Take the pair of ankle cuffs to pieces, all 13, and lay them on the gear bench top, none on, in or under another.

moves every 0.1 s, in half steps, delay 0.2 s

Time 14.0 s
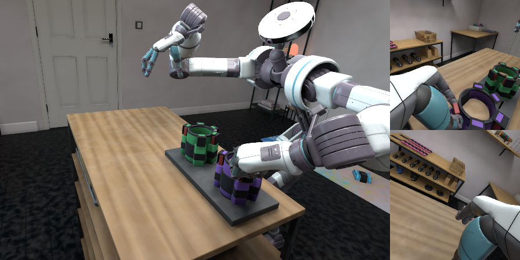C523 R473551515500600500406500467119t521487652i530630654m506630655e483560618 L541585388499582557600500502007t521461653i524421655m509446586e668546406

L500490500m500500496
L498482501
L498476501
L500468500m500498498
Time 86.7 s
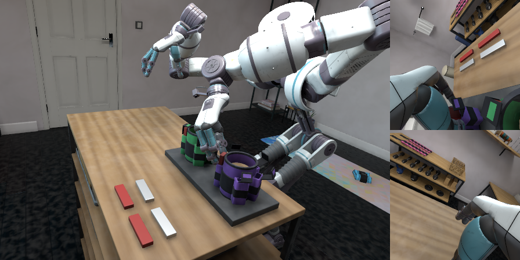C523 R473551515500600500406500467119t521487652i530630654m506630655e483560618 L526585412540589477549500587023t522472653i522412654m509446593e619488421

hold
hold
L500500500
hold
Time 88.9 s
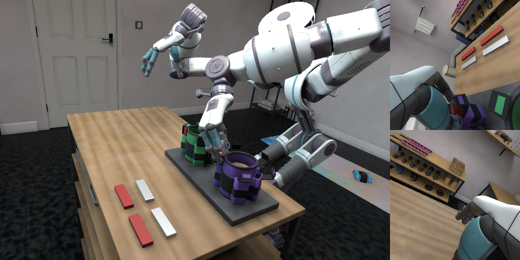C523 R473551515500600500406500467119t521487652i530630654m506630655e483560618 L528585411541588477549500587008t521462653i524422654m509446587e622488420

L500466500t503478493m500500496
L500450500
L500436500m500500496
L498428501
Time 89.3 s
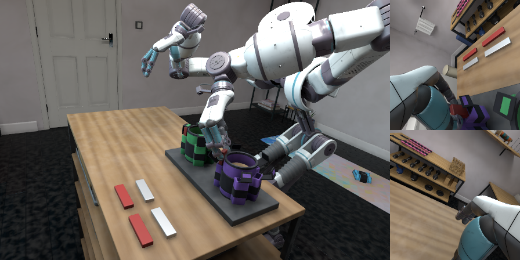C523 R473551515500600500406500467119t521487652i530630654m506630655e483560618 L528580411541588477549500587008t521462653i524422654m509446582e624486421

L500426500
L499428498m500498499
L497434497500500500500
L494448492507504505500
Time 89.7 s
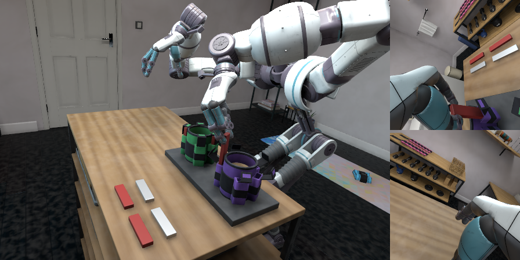C523 R473551515500600500406500467119t521487652i530630654m506630655e483560618 L528566410540589477549500587008t521462653i524422654m509446579e628482423

L489462483512510511500
L484478471516514516500
L479488465519518520500
L475496463522520523500
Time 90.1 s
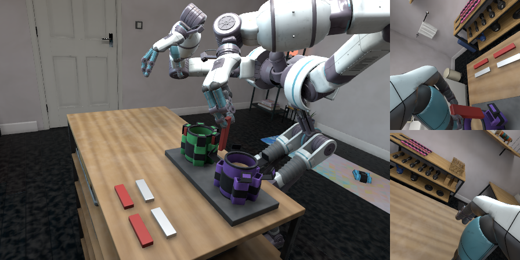C523 R472551515500600500406500467119t521487652i530630654m506630655e483560618 L526556408535592480553498585009t521462653i524422654m509444579e635484421

L474498462522520523500
L474498462522520523500
L474498462522520526500
L474502462522520526500
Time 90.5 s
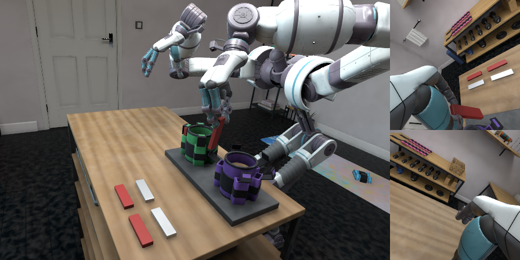C523 R473551514500600500406500467119t521487652i530630654m506630655e483560618 L521555402521597490563495577009t521462653i524422654m509444579e642493416

L475508461523520525500
L474524462521516522500
L472546463516514520500
L472564466514512517500
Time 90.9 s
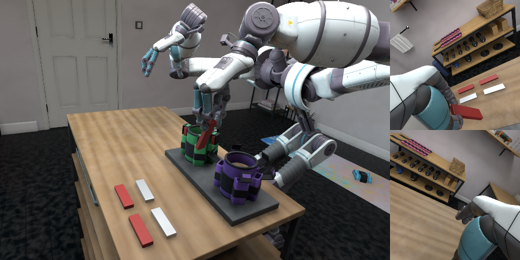C523 R473551515500600500406500467119t521487652i530630654m506630655e483560618 L514556394502600506576495565009t521462653i524422654m509444579e649508410

L471578467513512515500
L473584468513512515500
L476588468513510515500
L480584470511508514500
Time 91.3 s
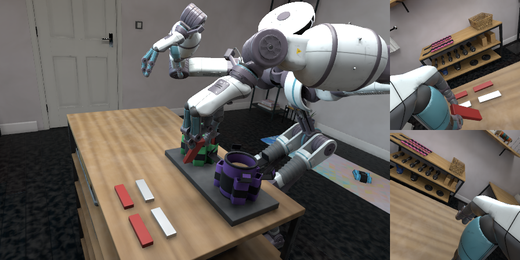C523 R473551515500600500406500467119t521487652i530630654m506630655e483560618 L508570387492598516582497558009t521462653i524422654m509444579e648517407

L483578476509508511500
L490568485506506508500
L495560494504502505500
L501550494
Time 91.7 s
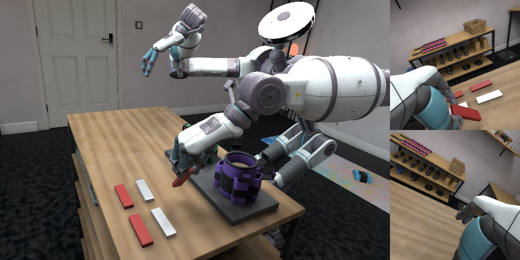C523 R473551514500600500406500467119t521487652i530630654m506630655e483560618 L503587382486596524585499552009t521462653i524422654m509444579e645523405

L504540492
L509532485
L510528481
L512528477
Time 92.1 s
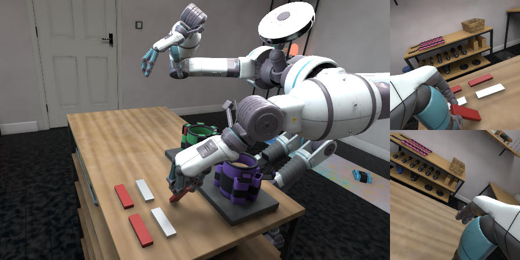C523 R473551515500600500406500467119t521487652i530630654m506630655e483560618 L503597380485596525586500552009t521462653i524422654m509444579e645526404

L513530479
L512536483t504478493i503521493
L510536484
L508532488
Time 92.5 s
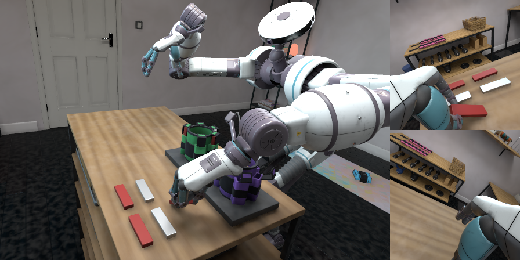C523 R473551515500600500406500467119t521487652i530630654m506630655e483560618 L506603376485596525586500552009t521462653i524422654m509444579e645529404

L507530489
L505524493
L503516495
L503508497
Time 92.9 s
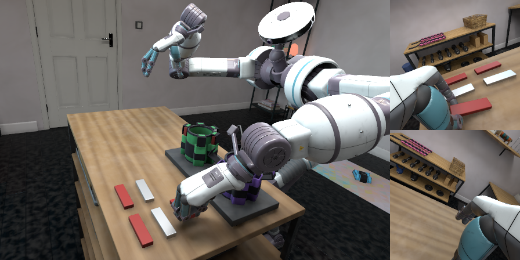C523 R473551515500600500406500467119t521487652i530630654m506630655e483560618 L507609373485596525586500552008t522462653i524423654m509444579e645530404

hold
hold
hold
Lt502487497i502512497
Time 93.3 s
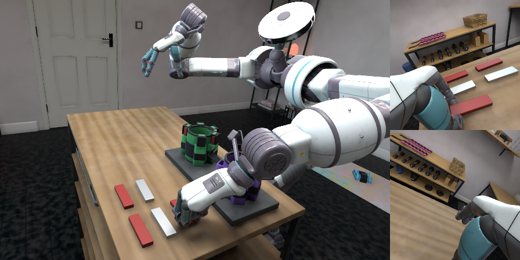C523 R473551515500600500406500467119t521487652i530630654m506630655e483560618 L508611373485596525586500552008t522461652i524423654m509444579e645531404

Lt500498500i500502500
Lt500501500i500499500
hold
Lt500501499i500500499
Lt500502500
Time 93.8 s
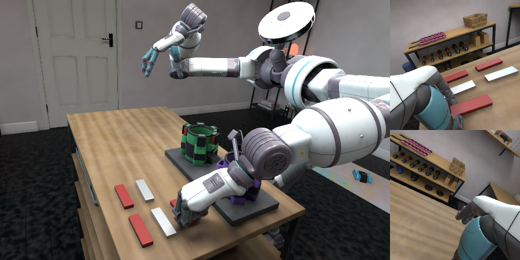C523 R473551515500600500406500467119t521487652i530630654m506630655e483560618 L508611373485596525586500552010t522462653i523420655m509444579e645531404

Lt500505500i500497500
Lt499507501i499495500m500501506
Lt499508501i499494500m500502509
Lt499507501m500502509
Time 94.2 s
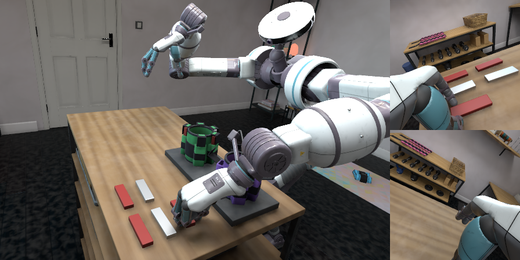C523 R473551515500600500406500467119t521487652i530630654m506630655e483560618 L508611373485596525586500552014t522466652i523418654m509444580e645531404

Lt499506501i500499501m499500507
Lm500500503
L500498500t499504500i500501500m500500503
L500486500m500500503
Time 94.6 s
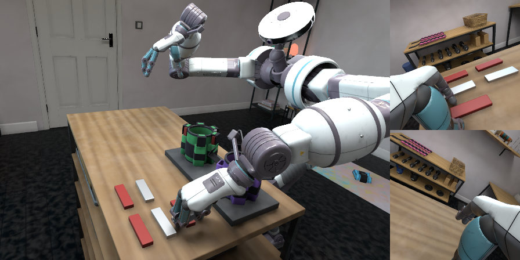C523 R473551515500600500406500467119t521487652i530630654m506630655e483560618 L508611373485596525586500552021t522471653i523414655m509446590e645531404

L500470500t500501500
L498454501t500497500
L500446503
L498444501
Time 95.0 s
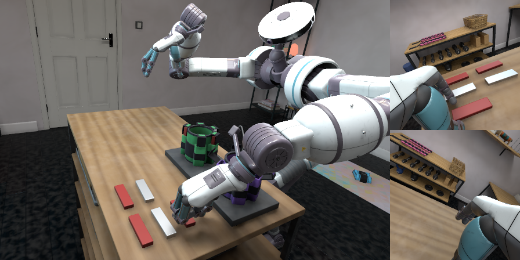C523 R473551515500600500406500467119t521487652i530630654m506630655e483560618 L508605373485596525586500552023t521473653i523414655m509446592e646530404

L499448498
L500456497t500499500
L500468497
L500484500
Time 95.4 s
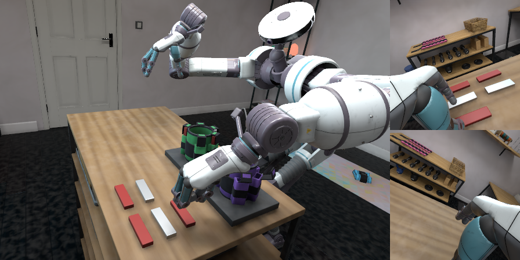C523 R473551515500600500406500467119t521487652i530630654m506630655e483560618 L508594373485596525586500552020t521470653i523414655m509446592e648528404

hold
hold
hold
L500490500497504500500t500503500i499497500
L500476500494508499500t500507500i499494500
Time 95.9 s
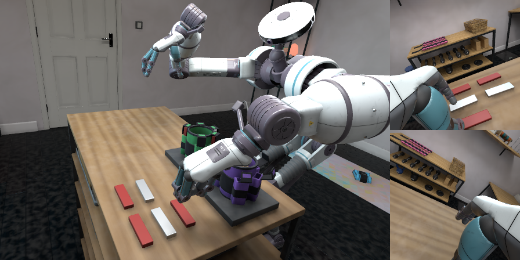C523 R473551515500600500406500467119t521487652i530630654m506630655e483560618 L508592373485596525586500552020t521470653i523414655m509446592e648527404

L500460500494512499500t500510500i499491500
L501452502493516498500t500511500i499489500
L501446504492518496500t500511500i499488500
L504446507489518496500t500512500i500488500
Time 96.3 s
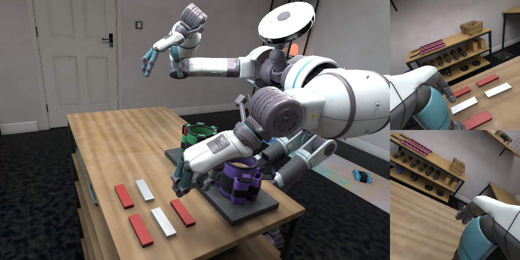C523 R473551515500600500406500467119t521487652i530630654m506630655e483560618 L508585373488597522590501545033t521479653i522405655m509446593e648526405

L510452512489518496500t500512500i500489500
L518460519490518498500t500512500i500489500
L527470527493516498500t500512500i500489500
L534480535493514498500t500511500i500489500
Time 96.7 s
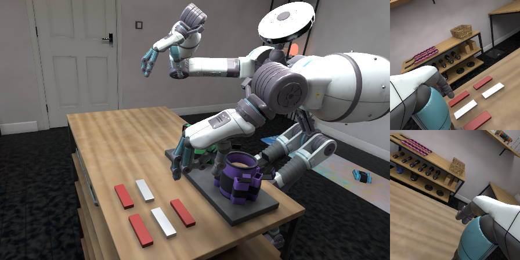C523 R472551515500600500406500467119t521487652i530630654m506630655e483560618 L510575375492598515595503532054t521493653i521391655m509446593e649524405

L541488541495512497500t500511500i500490500
L546492543495512497500t500510500i500493500
L547494544495514497500i500495499
L547496544495514497500
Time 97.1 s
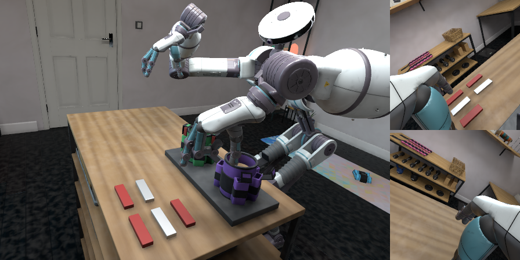C523 R473551515500600500406500467119t521487652i530630654m506630655e483560618 L519572383495599511597503523076t521507653i521377655m509446593e658530405

L547496544495512497500
L547496544495512497500
L547496547493514495500
L545496546493514495500
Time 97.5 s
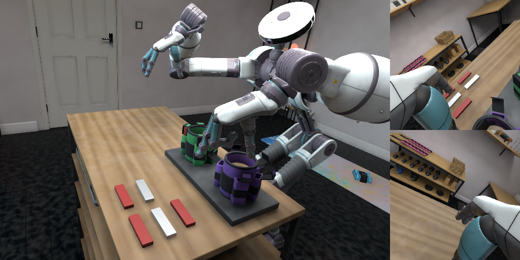C523 R473551515500600500406500467119t521487652i530630654m506630655e483560618 L529571392497600506599502514078t521510653i521378655m509446593e666541406

L543498543495512497500
L539502538496510498500
L531508531497508497500
L521516522497506497500e514522504
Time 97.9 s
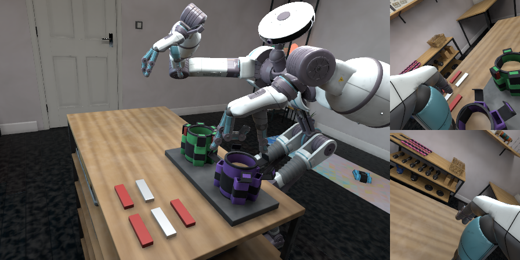C523 R473551515500600500406500467119t521487652i530630654m506630655e483560618 L538571400498600501600502506078t521510653i521378655m509446593e672552407

L510524512499504498500
L505532506
L501534502502502499500
L500536500
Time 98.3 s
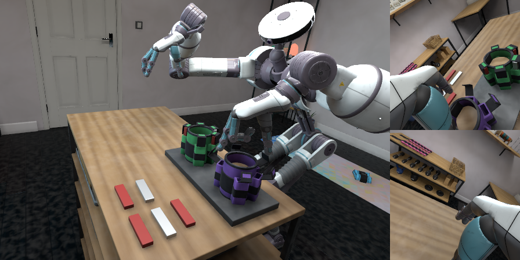C523 R473551515500600500406500467119t521487652i530630654m506630655e483560618 L541575403499600500600501502078t521510653i521378655m509446593e674557408

L500534500
L500530500
L500524500
L500518500
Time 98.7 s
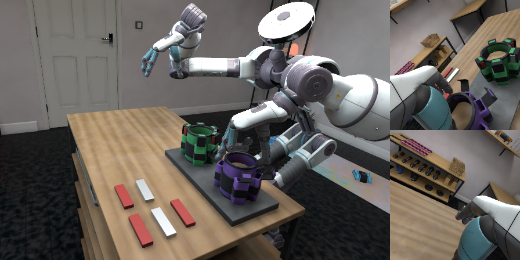C523 R473551515500600500406500467119t521487652i530630654m506630655e483560618 L541582403500600500600500502078t521510653i521378655m509446593e675559408

L500512500
hold
hold
hold
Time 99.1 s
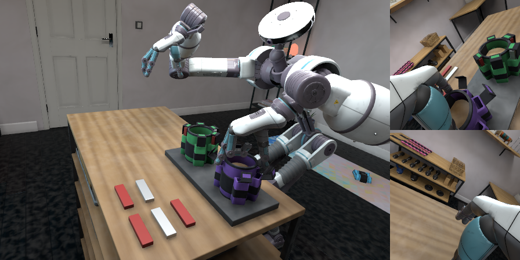C523 R473551515500600500406500467119t521487652i530630654m506630655e483560618 L541585403500600500600500502078t521510653i521378655m509446593e676561409

Lt500496501i500502500
Lt500494501i500503500
Lt500495500i500502499
Lt500497500i500494499
Lt500498499
Lt500496500
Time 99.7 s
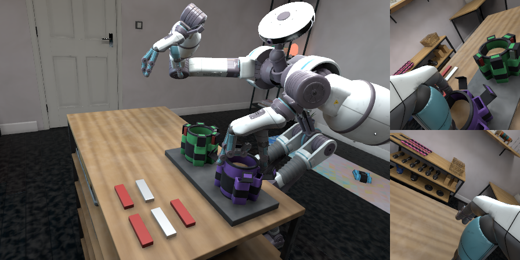C523 R472551515500600500406500467119t521487652i530630654m506630655e483560618 L541585403500600500600500502070t521504654i521383656m509446593e676560409

hold
Lt500495500
Lt500496500
Lt500496500
Lt500496500
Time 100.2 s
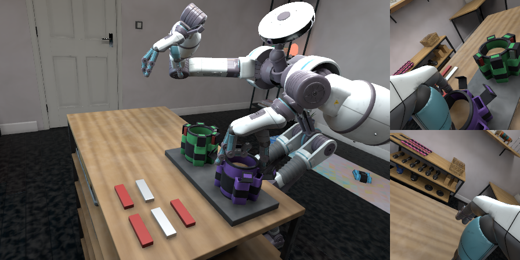C523 R473551515500600500406500467119t521487652i530630654m506630655e483560618 L541585403500600500600500502065t521498653i521378655m509446593e676561409

Lt500496500
Lt500498500i500501500
Lt500492501i500508502m500500497
Lt501485501i501516503m500501496
Lt501479500i501518503
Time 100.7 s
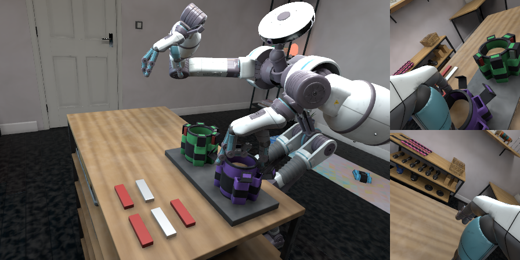C523 R473551515500600500406500467119t521487652i530630654m506630655e483560618 L541585403500600500600500502062t521495653i521381656m509446592e676561409

Lm500500496
Lt501480499m500500496
Lm500500496
Lm500500496
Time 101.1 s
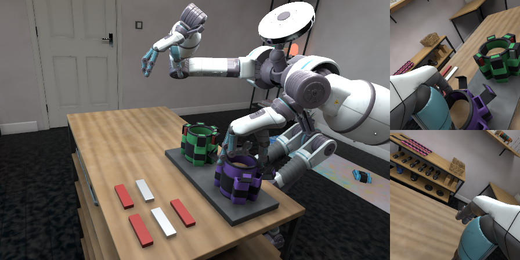C523 R473551515500600500406500467119t521487652i530630654m506630655e483560618 L541585403500600500600500502058t521494654i522384657m509446587e676560409

Lm500500496
L500498500
L501496502m500499497
L501490502
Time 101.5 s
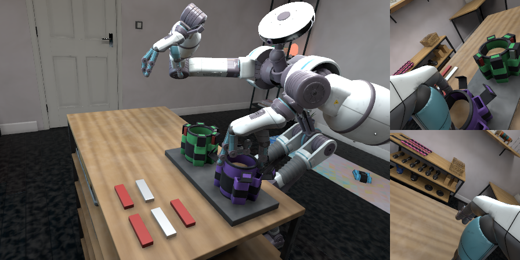C523 R473551515500600500406500467119t521487652i530630654m506630655e483560618 L541585403500600500600500502058t521494654i522384657m509446582e676560409

L500484500
L498480501m500499498
L498478501
L500472500
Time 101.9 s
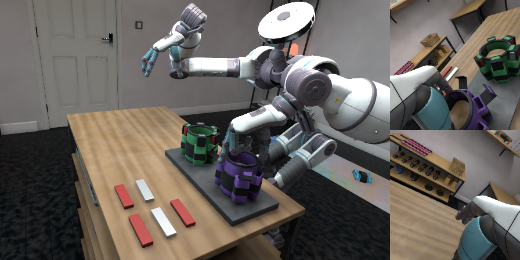C523 R473551515500600500406500467119t521487652i530630654m506630655e483560618 L541582404500600500600500502059t521494654i522384657m509445580e675560408

L500466500
L500460500
L500458500
L498456501
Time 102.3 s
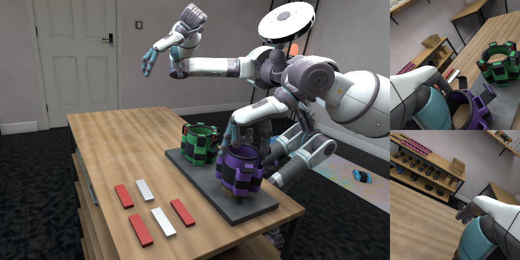C523 R473551515500600500406500467119t521487652i530630654m506630655e483560618 L541576404500600500600500502059t521494654i522384657m509445579e674557408

L498458501
L500456500
L500456500
L500456500
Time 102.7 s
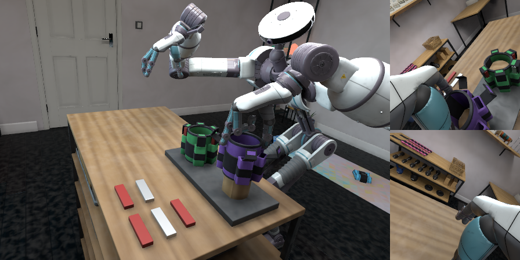C523 R473551515500600500406500467119t521487652i530630654m506630655e483560618 L541567404500600500600500502059t521494654i522384657m509445579e672552407

L500460500
L500466500
L500476500
L500486500
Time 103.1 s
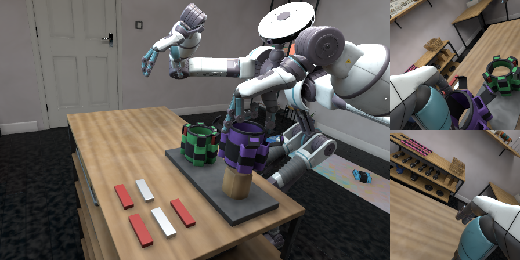C523 R473551515500600500406500467119t521487652i530630654m506630655e483560618 L541559404500600500600500502059t521494654i522384657m509445579e671549407

hold
Lt502479500
hold
hold
L489498499
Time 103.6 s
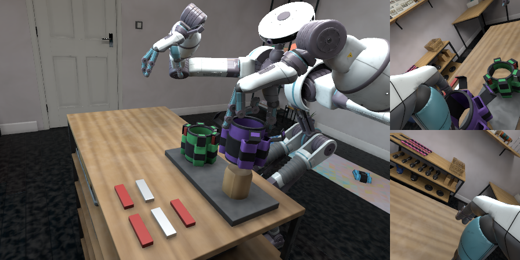C523 R473551515500600500406500467119t521487652i530630654m506630655e483560618 L541557404500600500600500502059t522494654i522385657m509445579e670547406

L477496498
L461496496500502500500
L448496496
L435494496498504501500
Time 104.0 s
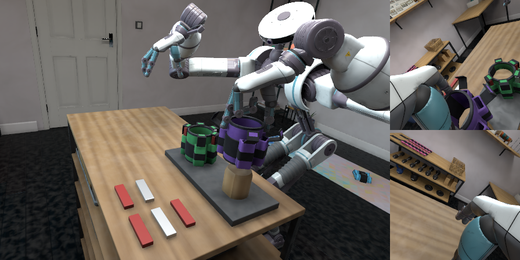C523 R473551515500600500406500467119t521487652i530630654m506630655e483560618 L538557403500600501600500502059t522494654i522385657m509445579e668541406

L428494497498504501500
L422492497498504501500e440428500
L421492498500504500500
L420496501501504502500
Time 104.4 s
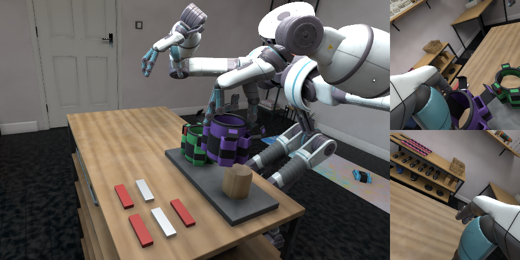C523 R473551515500600500406500467119t521487652i530630654m506630655e483560618 L524556403501600500600499499059t522494654i522385657m509445579e658525406

L421498505500504503500
L422498512500504503500i500514501
L423498519500504503500
L426500527498504501500
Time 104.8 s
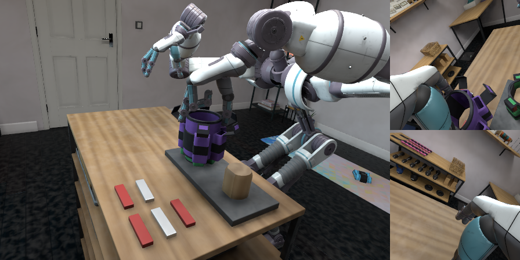C523 R473551515500600500406500467119t521487652i530630654m506630655e483560618 L509555403501600501600499496059t522494654i522385657m509445579e647516407

L427500531498504501500
L428500536500504503500i500511501
L430502537500504503500
L430504537498504501500
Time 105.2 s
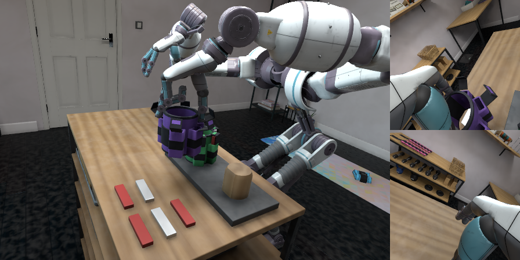C523 R473551515500600500406500467119t521487652i530630654m506630655e483560618 L492555409501600500600499493061t522497654i521386657m509445579e628506410

L429506540498504501500
L431508541500504500500
L435510543501504502500
L440514544500504503500
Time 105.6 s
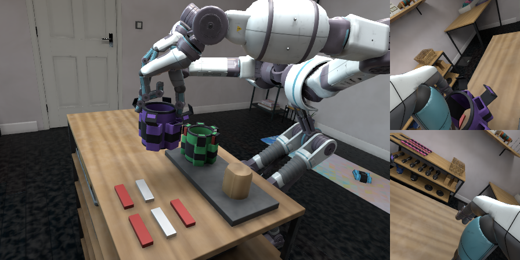C523 R473551515500600500406500467119t521487652i530630654m506630655e483560618 L479556416500600500600500490061t522497654i521386657m509445579e617502413

L447522546500504503500
L451528553500504500500
L454532558500504500500
L456534560498504501500
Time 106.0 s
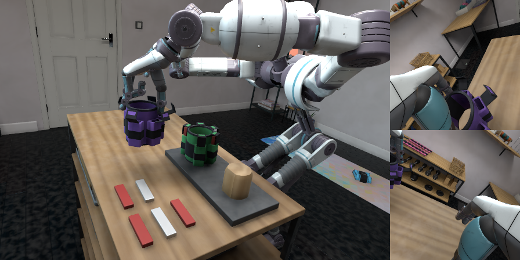C523 R473551515500600500406500467119t521487652i530630654m506630655e483560618 L465560427500600500599500487061t522497654i521386657m509445579e602500418

L456532557500504503500t500477499
L460534556501504502500
L465536552501504502500
L470540543
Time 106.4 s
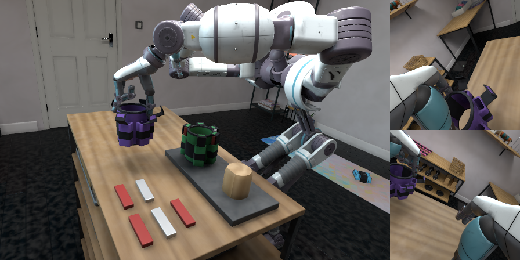C523 R473551515500600500406500467119t521487652i530630654m506630655e483560618 L455567439500600500599500484061t522497654i521386657m509445579e592500422

L476540530500502500500
L485542520
L492544512
L498544507
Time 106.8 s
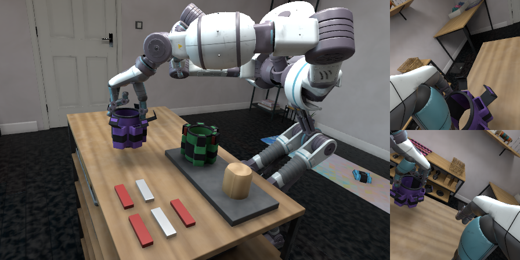C523 R473551515500600500406500467119t521487652i530630654m506630655e483560618 L450576447501600500598500482061t522497653i521386657m509445579e585502425

L500544503
L501536502
L500528500
L500520500
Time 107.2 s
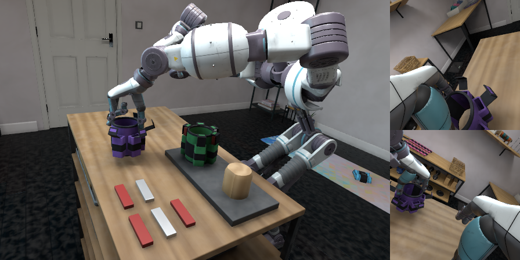C523 R473551515500600500406500467119t521487652i530630654m506630655e483560618 L449584448500600500598500482061t522497653i521386657m509445579e583504425

L502516499
L502510499
hold
L500500500
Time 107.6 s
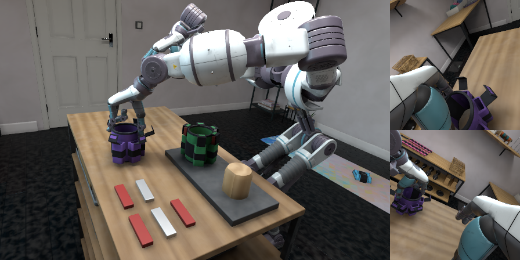C523 R473551515500600500406500467119t521487652i530630654m506630655e483560618 L449589448500600500598500482061t522497653i521386657m509445579e583506424

L500500500
hold
hold
Lt500482500i501508501
Lt500494500i500502500
